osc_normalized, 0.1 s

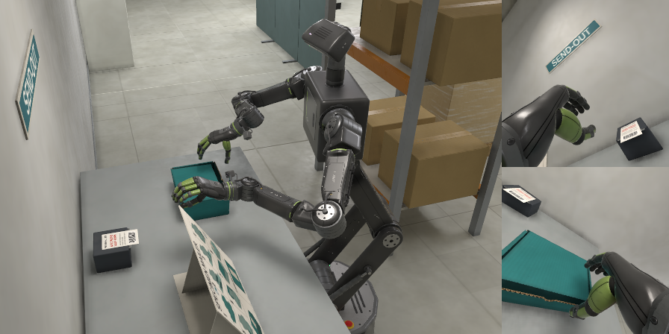R 461 -20 146, 26 -2 -97, 96 -5 26, 85, tips 15 -3 124, 21 97 125, 4 97 125, -13 97 122, -27 96 106. L 577 326 206, 86 19 -47, -46 -12 -88, 33, tips 15 -23 124, 21 -71 125, 4 -71 125, -12 -72 122, -27 -74 109. Base. Camera 476 1618 1119, -8 -85 -53, -99 10 -1

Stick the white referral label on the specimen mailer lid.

[0.001, -0.006, -0.001, 0.000, 0.000, 0.000, -0.77, 0.000, 0.000, 0.000, 0.000, 0.000, 0.000, 0.000, 0.000, 0.000, 0.000, 0.000, 0.000, 0.000, 0.000, 0.000, 0.000, -0.003, 0.000, 0.000, 0.000, 0.000, 0.32, 0.000, 0.000, 0.000, 0.000, 0.000, 0.000, 0.000, 0.000, 0.000, 0.000, 0.000, 0.000, 0.000, 0.000, 0.000, 0.014, 0.065, -0.045]
